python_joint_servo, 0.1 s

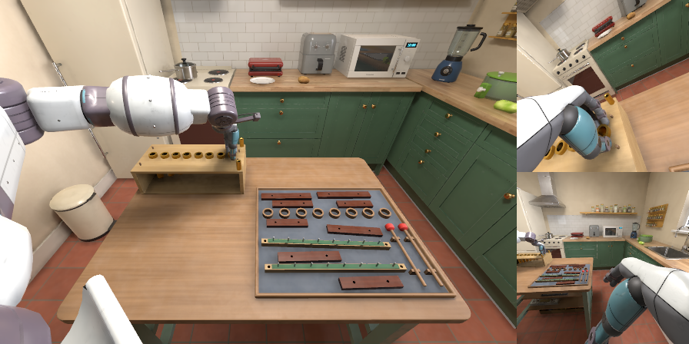R joints 13 58 64 111 117 -102 3, 401 -551 1152, -7 55 -83, 92 36 15, 119, tips 21 -13 152, 30 130 154, 6 130 155. L joints 134 83 -111 113 52 -78 88, 662 572 939, 1 -1 -100, -62 -79 0, 23, tips 22 -36 153, 34 -79 154, 9 -80 154. Torso joints 406. Base. Head 40 38. Camera 212 56 1370, 60 51 -61, 65 -76 0
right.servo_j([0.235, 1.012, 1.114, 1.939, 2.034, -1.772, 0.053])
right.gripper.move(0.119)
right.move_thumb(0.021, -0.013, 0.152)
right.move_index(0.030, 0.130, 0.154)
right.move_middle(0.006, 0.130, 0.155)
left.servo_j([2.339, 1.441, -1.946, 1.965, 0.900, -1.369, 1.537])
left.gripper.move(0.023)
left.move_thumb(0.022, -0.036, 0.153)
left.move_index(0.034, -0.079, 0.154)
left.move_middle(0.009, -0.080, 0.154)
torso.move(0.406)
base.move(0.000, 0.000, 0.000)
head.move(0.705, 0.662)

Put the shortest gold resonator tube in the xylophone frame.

left.gripper.move(0.009)
left.move_thumb(0.022, -0.039, 0.153)
left.move_index(0.034, -0.077, 0.154)
left.move_middle(0.009, -0.079, 0.154)
